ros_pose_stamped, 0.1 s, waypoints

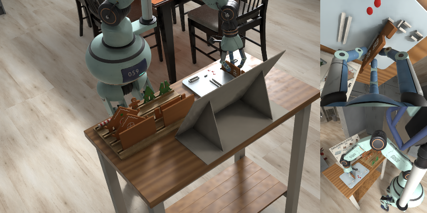R 487 254 63, 11 -3 -99, 7 100 -2, 29, tips 0 -26 146, 17 11 146, -18 11 146. Base. Camera 1593 -790 1080, -68 40 -62, 58 80 -12
pose: {position: {x: 0.4874, y: 0.2544, z: 0.0626}, orientation: {x: 0.034, y: 0.998, z: -0.014, w: 0.055}}
gripper: {position: 0.0286}
thumb: {thumb_x: 0.0000, thumb_y: -0.0257, thumb_z: 0.1462}
index: {index_x: 0.0172, index_y: 0.0106, index_z: 0.1459}
middle: {middle_x: -0.0177, middle_y: 0.0114, middle_z: 0.1464}
base: {forward: 0.0000, left: 0.0000, turn_left: 0.000}

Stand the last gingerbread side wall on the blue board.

pose: {position: {x: 0.4875, y: 0.2545, z: 0.0739}, orientation: {x: 0.035, y: 0.998, z: -0.012, w: 0.049}}
gripper: {position: 0.0310}
thumb: {thumb_x: 0.0000, thumb_y: -0.0246, thumb_z: 0.1462}
index: {index_x: 0.0190, index_y: 0.0114, index_z: 0.1465}
middle: {middle_x: -0.0197, middle_y: 0.0122, middle_z: 0.1466}
base: {forward: -0.0001, left: -0.0001, turn_left: 0.000}
